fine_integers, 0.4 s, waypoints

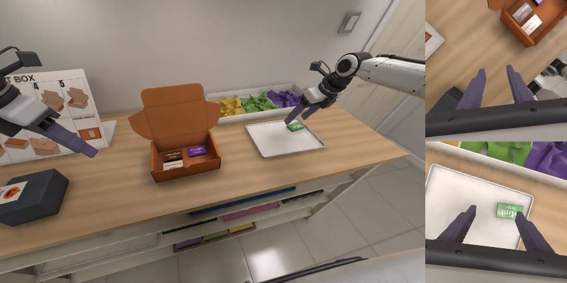R 593 -480 928, 33 6 -94, 16 -99 -1, 83. L 484 252 1025, 15 -22 -97, -56 -82 10, 44. Base. Camera 149 -17 1326, 69 -15 -71, -22 -98 0
59323,-48043,92793,-30536,-2453,-5270,8298,48375,25193,102530,28348,-8511,3038,4420,0,0,0

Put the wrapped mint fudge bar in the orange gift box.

60556,-51518,91729,-30522,-2669,-5374,8299,48391,25182,102500,28348,-8514,3020,4420,2,-2,-1
